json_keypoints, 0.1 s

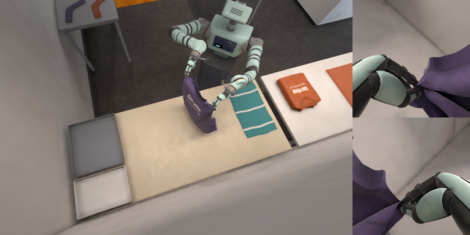R 649 -124 526, 70 -6 -71, 70 -6 71, 0, tips 16 38 103, 19 49 106, 5 41 103. L 780 103 527, 67 -24 -71, -66 24 -71, 0, tips 14 -36 103, 18 -49 106, 2 -47 105. Base. Camera 1244 50 1430, -32 -12 -94, -42 91 3
{"right": {"points": [564.1, -116.4, 611.1, 641.6, -122.9, 519.2, 655.7, -124.1, 533.3], "thumb": [16.2, 37.5, 102.7], "index": [19.2, 48.7, 106.1], "middle": [4.6, 41.0, 103.0]}, "left": {"points": [699.7, 131.7, 611.7, 773.0, 105.4, 519.9, 786.3, 100.6, 534.0], "thumb": [13.8, -36.1, 102.8], "index": [17.9, -48.6, 105.6], "middle": [2.1, -47.0, 104.7]}, "base": [0.0, 0.0, 0.000]}

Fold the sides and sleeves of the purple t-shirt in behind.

{"right": {"points": [560.3, -113.0, 610.6, 637.7, -119.6, 518.6, 651.8, -120.9, 532.8], "thumb": [17.9, 65.5, 85.3], "index": [15.4, 23.0, 92.8], "middle": [4.3, 34.6, 99.2]}, "left": {"points": [696.7, 134.9, 612.4, 770.0, 108.7, 520.6, 783.3, 103.9, 534.7], "thumb": [17.0, -65.1, 85.5], "index": [15.9, -23.8, 92.5], "middle": [3.9, -36.8, 99.6]}, "base": [3.4, -2.6, 0.000]}
